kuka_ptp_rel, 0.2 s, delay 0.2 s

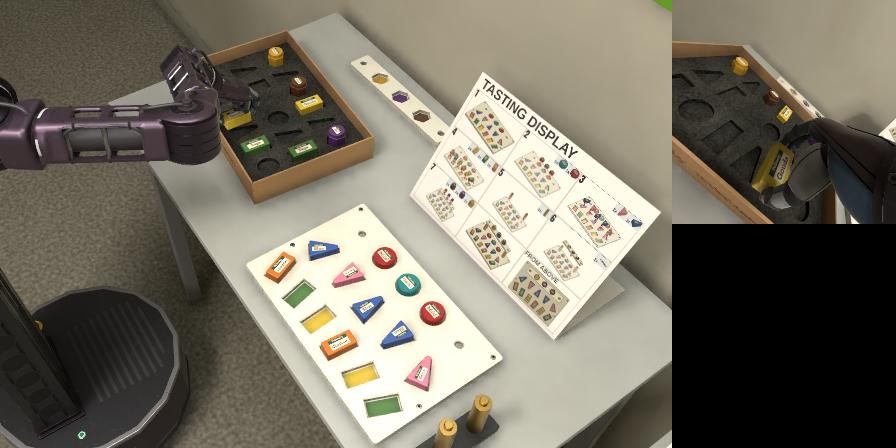R joints 92 38 -107 114 46 -71 91, 516 -83 103, 1 0 -100, 100 -4 1, 53, tips 13 6 104, 20 72 105, 5 72 105, -8 34 48, -18 35 43. Torso joints 707. Base. Camera 82 -1121 1119, 34 52 -78, 83 -55 0

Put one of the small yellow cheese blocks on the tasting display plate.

PTP_REL {A1 0.26, A2 8.95, A3 -0.38, A4 2.04, A5 0.16, A6 4.12, A7 -6.33}
GRIP(38.2)
SET_ring({ring_x 0.0, ring_y 0.9, ring_z -1.2})
